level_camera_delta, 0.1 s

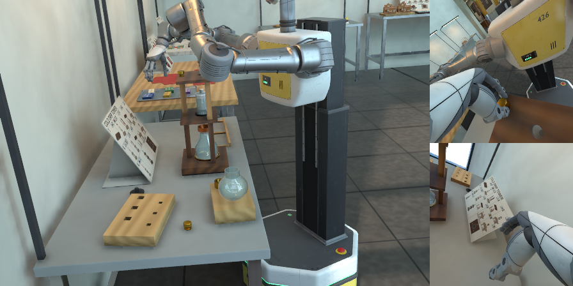R -303 412 2056, 0 100 0, -65 0 -76, 89, tips 10 -1 133, 26 104 135, 7 104 135, -11 44 71. L -61 318 1763, 0 100 0, -70 0 -72, 18, tips 16 -33 134, 26 -66 135, 6 -68 135, -11 -47 60. Base. Camera 727, -3 35 94, 100 7 0

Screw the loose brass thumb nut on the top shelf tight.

R500500500500500500501t500500500i500500500m500500500r500500500 L499499500499471501501t500501500i500499500m500499500r500501500 B500500500
